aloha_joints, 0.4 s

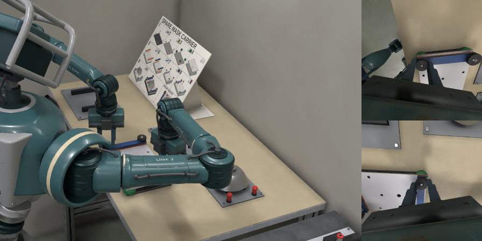R joints 88 43 -89 110 -91 90 74, 425 -159 59, -1 1 -100, -13 -99 0, 28. L joints 107 27 -111 112 -81 73 -52, 393 73 58, 1 0 -100, 74 -67 1, 29. Torso joints 351. Base. Camera -585 -1004 1002, 68 54 -50, 65 -76 6
[1.859, 0.472, -1.931, 1.948, -1.415, 1.271, -0.904, 0.26, 1.536, 0.756, -1.561, 1.913, -1.585, 1.566, 1.284, 0.25, 0.351, 0.000, 0.000, 0.000]

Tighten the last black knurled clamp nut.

[1.822, 0.478, -1.899, 1.947, -1.440, 1.300, -1.821, 0.00, 1.540, 0.752, -1.572, 1.906, -1.607, 1.557, 2.055, 0.00, 0.353, 0.000, 0.000, 0.000]
